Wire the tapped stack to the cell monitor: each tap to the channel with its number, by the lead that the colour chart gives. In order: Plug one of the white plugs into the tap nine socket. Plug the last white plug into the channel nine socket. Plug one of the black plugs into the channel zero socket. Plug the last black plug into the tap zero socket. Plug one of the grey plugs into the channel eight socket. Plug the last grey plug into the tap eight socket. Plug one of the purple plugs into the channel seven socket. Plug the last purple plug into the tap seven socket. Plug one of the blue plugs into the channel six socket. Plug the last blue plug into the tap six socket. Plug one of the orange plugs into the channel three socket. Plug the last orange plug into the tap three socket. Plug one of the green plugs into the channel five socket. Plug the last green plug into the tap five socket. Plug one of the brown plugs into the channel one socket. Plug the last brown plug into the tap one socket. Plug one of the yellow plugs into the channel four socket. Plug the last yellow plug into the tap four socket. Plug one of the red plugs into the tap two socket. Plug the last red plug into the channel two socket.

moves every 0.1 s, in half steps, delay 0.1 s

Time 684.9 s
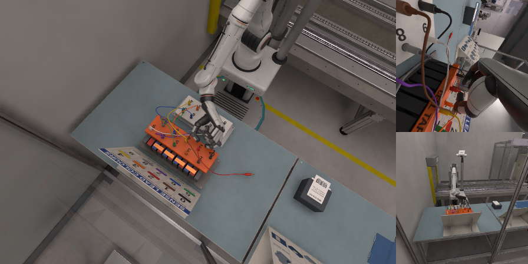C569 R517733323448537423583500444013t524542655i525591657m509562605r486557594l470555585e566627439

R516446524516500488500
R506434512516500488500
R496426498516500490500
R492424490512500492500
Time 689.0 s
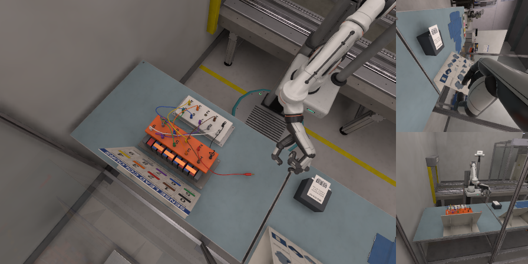C569 R596710292457563435579491440013t524542655i525591657m509562605r486557594l470555585e660623419

R460530513517524452500
R458532513517524450500
R458532513517524452500
R458532513519524454500
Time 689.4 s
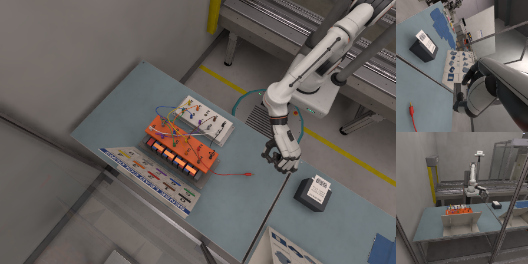C569 R588718296475583450561474426013t524542655i525591657m509562605r486557594l470555585e651625412

R458532513521526454500
R458534513521526454500
R460536515521526454500
R460536513521526454500
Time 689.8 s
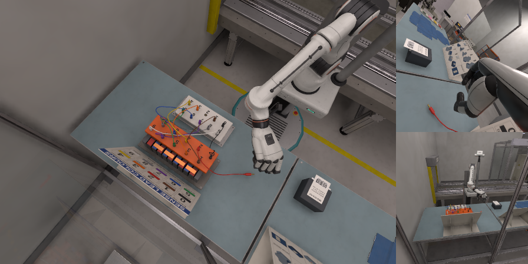C569 R579727300503595468532469411013t524542655i525591657m509562605r486557594l470555585e636630404

R458536513523528456500
R458540513525528456500
R460542515525528458500
R462546515525528460500
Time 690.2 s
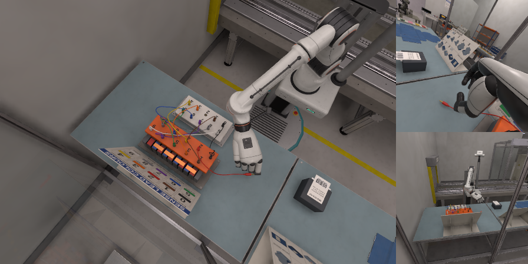C569 R573735303527594480507477403013t524542655i525591657m509562605r486557594l470555585e627636399

R466546514525526462500
R476548510520522468500
R486548508518516476500
R496540504512508486500
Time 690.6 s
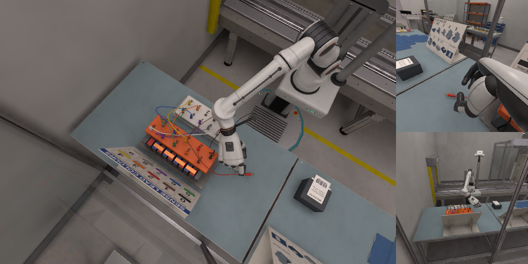C569 R567747306551585490485497401013t524542655i525591657m509562605r486557594l470555585e613648394

R502528500506502494500
R506514500
hold
hold
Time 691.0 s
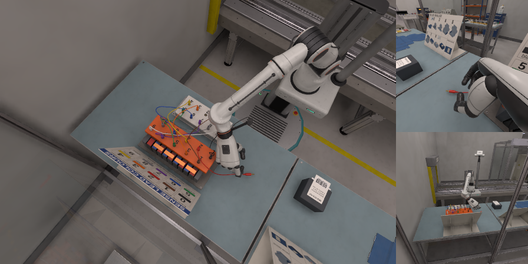C569 R567751306554584492484500401013t524542655i525591657m509562605r486557594l470555585e611650392

hold
hold
R510492504
R520486506500502500500
R540480511
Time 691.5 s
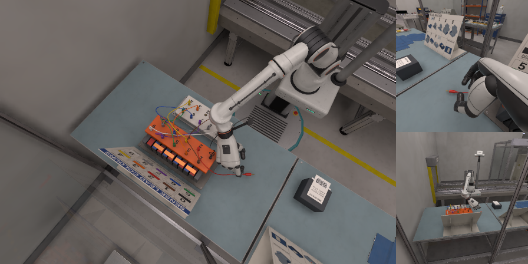C569 R569750307554584491484500401013t524542655i525591657m509562605r486557594l470555585e613648393

R554480515
R550500513
R538524507
R522532502500500498500
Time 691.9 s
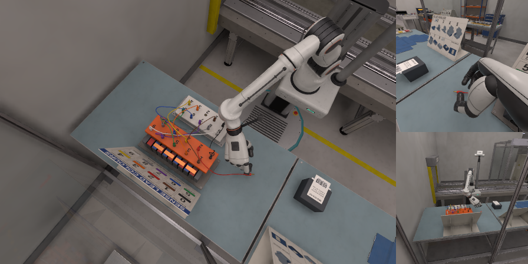C569 R577748309553584491483500402013t524542655i525591657m509562605r486557594l470555585e619643396

R512522500
R504508502
R502500502
hold
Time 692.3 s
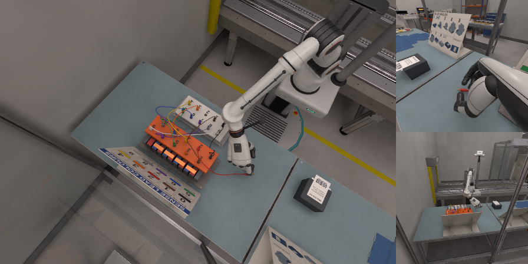C569 R580754309554584491483500402013t524542655i525591657m509562605r486557594l470555585e618643395

hold
hold
R500504496
R498512488
R498524478
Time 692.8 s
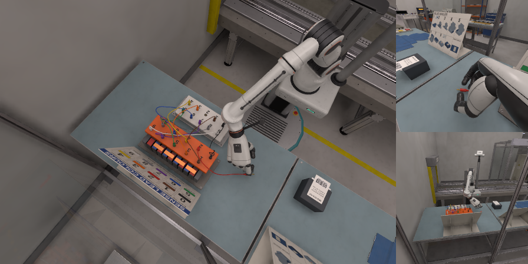C569 R580754308554584491483500402013t524542655i525591657m509562605r486557594l470555585e618644394

R496534468
R497546462
R495554460
R496558468
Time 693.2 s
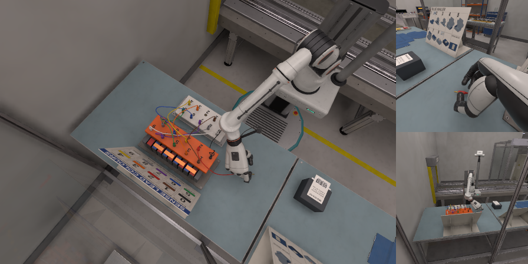C569 R579763300554584491483501401013t524542655i525591657m509562605r486557594l470555585e614649389

R498556480
R500544490
R500528498
R500516502
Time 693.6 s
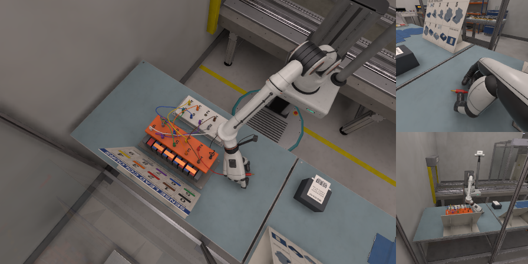C569 R578774296554584491483501401013t524542655i525591657m509562605r486557594l470555585e610657384

R500512502
hold
R502502502
R502502502500502500500
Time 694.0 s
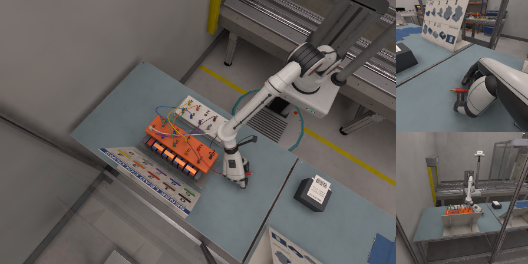C569 R578776296554584491483500402013t525542655i525591656m509562605r486557594l470555585e609659383

hold
hold
Rt500502499i500497500
Rt500504500i501495500
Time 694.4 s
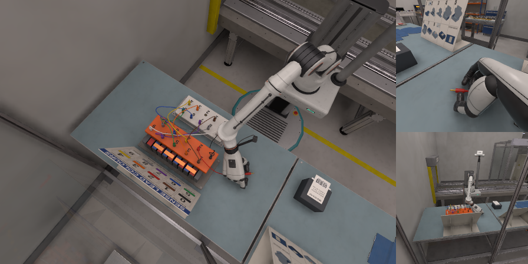C569 R578776296554584490482500402013t525542655i525591656m509562605r486557594l470555585e609659383

hold
Rt499503500i500495500
Rt499503500i500495500
Ri500495500
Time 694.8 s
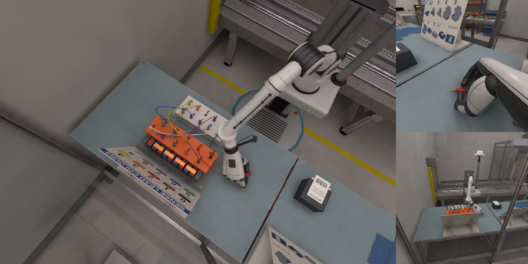C569 R578776296554584490482500402006t525546655i525585656m509562605r486557594l470555585e609659383

Rt499504500i500495500
Ri501495500
Rt500504500i501495500
Rt499500500i500498500
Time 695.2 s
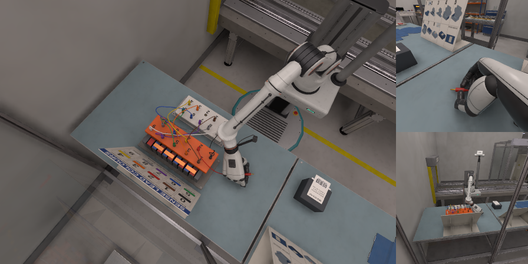C569 R578776296554584490482500402001t525548655i526579657m509562605r486557594l470555585e609658383

Rt500503499i500498499l500500499
Rt500506498i501495498m500500496r500500497l500501497
R504500502t500508498i501494497m500499495r500500496l501501496
R502494502t500507497i501494497m500500495r500500496l501501496
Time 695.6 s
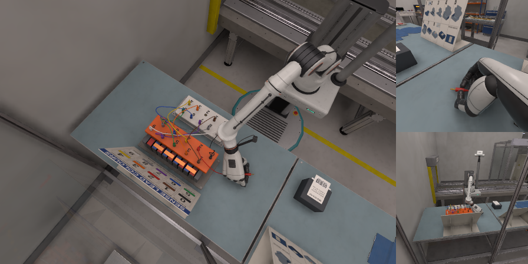C569 R578776296554584490482500402000t525549655i526577657m509561602r486557591l470556582e609658383

R502486502t500507497i501494497m500500495r500500496l501501496
R502474502m500500495r500500496l501501497
R500464502t500504499i501496499m500500496r500501496l501501497
R496444502i500497499m500501496r500501496l500501497
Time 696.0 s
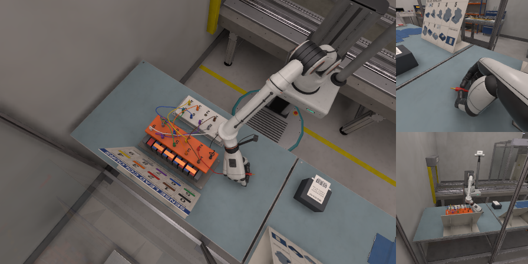C569 R578772296554584490482500402000t525550655i527577657m510561595r486558586l470557577e610656384

R494420504
R490392506i501496498m500501499r499501499
R484374508500498502500t500505498r499502499
R480366510500498504500i501495497m500501499r499502498l500500499
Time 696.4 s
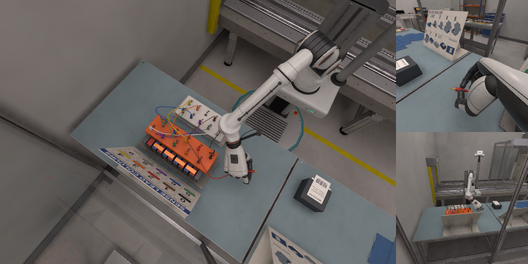C569 R576754297553584490482500402000t525550655i527577657m510563593r486558584l470558575e614650388

R480364514500498508500t500506497i500494497m500501498l500501498
R480364516500496514500t500506497m500501497r500501497
R480364518500494520500t500507497i501493497l500501498
R480362522500494526500m500500498r500501498
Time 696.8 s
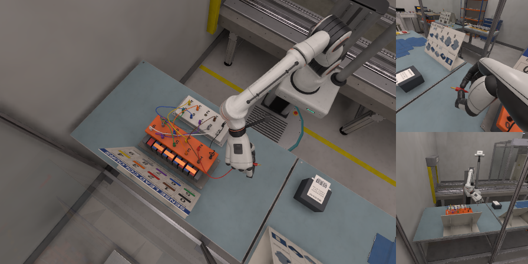C569 R571721300544589490484497401000t525550655i526577657m510564590r486560581l469559573e625638397

R480362528500494532500
R480368534499494540500
R475372540499492546500
R473384548499490550500
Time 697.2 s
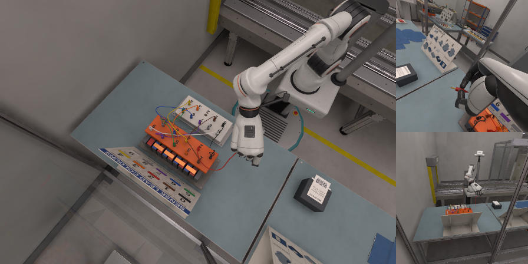C569 R565697306521597491488493401000t525550655i526577657m510564589r486561580l468559572e634632403

R469398556497490554500
R465420564497490554500
R463440570499490556500
R461462571499492554500
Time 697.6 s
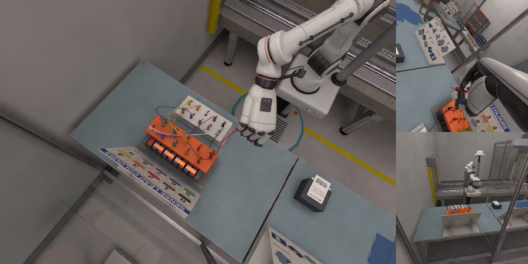C569 R556676319482598489499489401000t525550655i526577657m510564589r486561580l468559572e647625413

R461480573499492552500
R461496571499492546500
R465506566499494540500
R467516560500494536500
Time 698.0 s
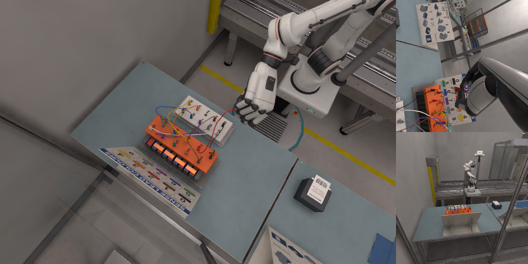C569 R545672334449585486509489401000t525550655i526577657m510564589r486561580l468559572e661622423

R471522554500496532500
R473528552502496528500t500506497i501494496
R475532548502496526500t500505498i501495497
R475536546500496522500i501494496
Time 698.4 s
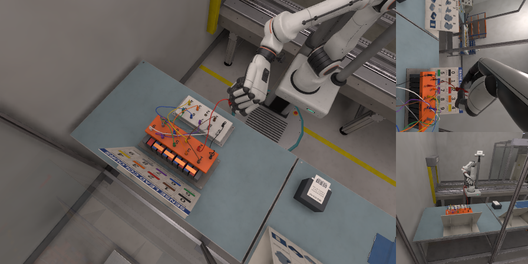C569 R538676345431571484515492401000t525550655i526577657m510564589r486561580l468559572e669622427

R475540544500498520500i501495497
R477544544500498520500t500504498
R479550544500498518500t500505498
R479558546502498516500
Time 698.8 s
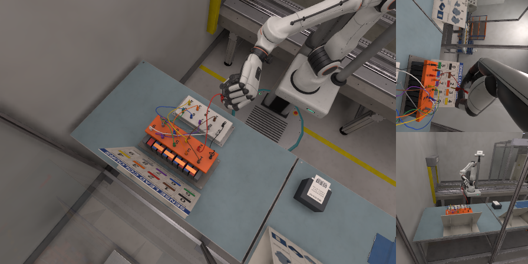C569 R533685355422559482518493402000t525550655i526577657m510564589r486561580l468559572e671622427

R477566544502498514500t500504498i501496498m500500502r500500501l501499501
R477586546500498512500t500503498r500499502l501499502
R477604548500498510500t501504498m500499503r500499502
R481620544
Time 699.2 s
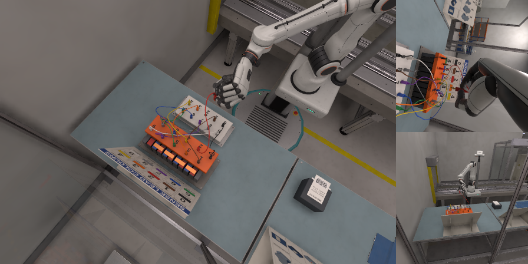C569 R527704366416551480521495402000t525550655i526577657m510563591r486560582l469558574e662622425

R486624536t501505498i501495497m499500500r500501499l501500500
R490628528t500506498m500501498l501501499
R494624520t500505498r500501498
R498604512t500506498m500501498l500501499
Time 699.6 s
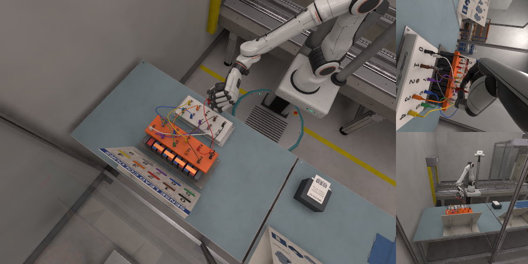C569 R524732372416550480521495402000t525550655i527577657m509564591r486561581l469559573e643625424

R502584506i501494496l500500499
R502556504t501507497
R502534502t501506497i501494497r499501499
R502514500
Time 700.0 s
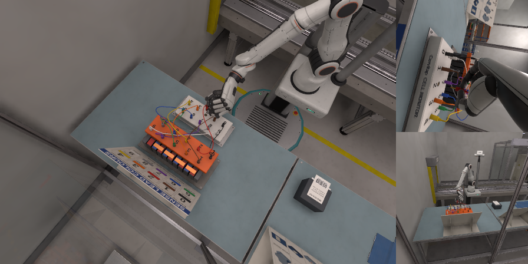C569 R523745374416550480520496402000t525550655i526577657m509564589r486561580l469559572e633629423

Rt500504498i501496498
Rt500503499i500497498m500499502r500499501l501499501
Rm500499503r500499503l501499502
Rm500499504r500499503l501499503
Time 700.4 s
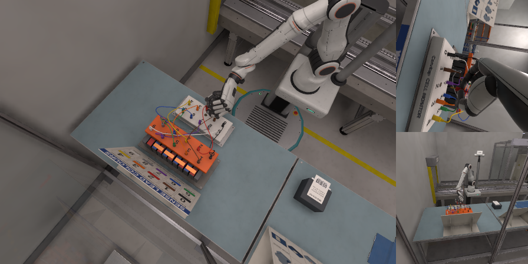C569 R523746373416550480520496402000t525550655i526577657m509564591r485561580l469559573e631629423

Rr500499503
hold
R502502502t500506498i501494497m500500501l501500501
R502506502500500502500t501508496i502492495m500500499r500500499l501500499
R502514500498500504500t501509496i502491495m500501498r500501497l500501498
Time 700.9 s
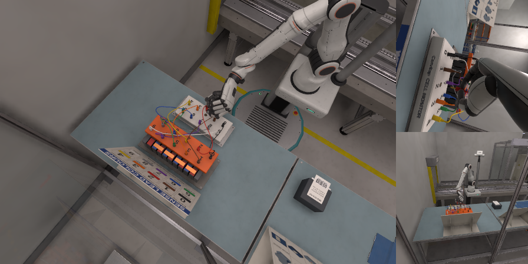C569 R523746373416550480520496402000t525550655i526577657m509563594r486559584l469558576e631629423

R502522500498500508500m500501497
R502528502498500508500t500510496i501490495m500501497r500501497l500501498
R502528502498500506500t500509496i501491495
R502522502498500504500r500501498
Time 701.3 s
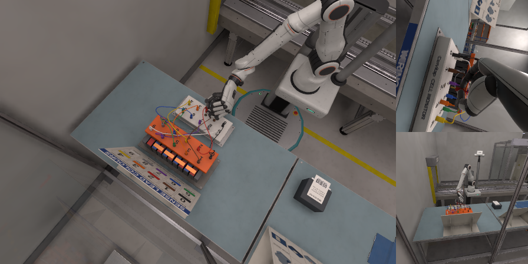C569 R523751374414546480520496402000t525550655i526577657m509564591r486560581l469559573e626632423

R502516500t501511495i502489494
R504514500t501513494i502487493
R504512500t501515493i503486492
R504510500t501517492i503484491
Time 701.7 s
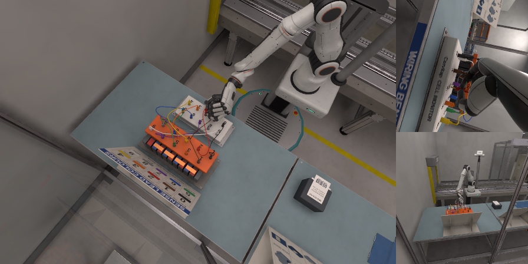C569 R523755374413545479520495402000t525551655i526577657m509564590r486561580l469559573e622634423

R504510500t502518491i504482490m500500499
R506510500t502519490i502481488
hold
Ri504480488
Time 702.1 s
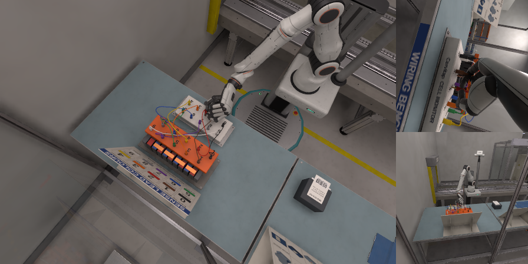C569 R523756374413545480520495402000t523552655i526577658m509564589r486561580l469559573e621635423

hold
hold
R504506502
R506512502
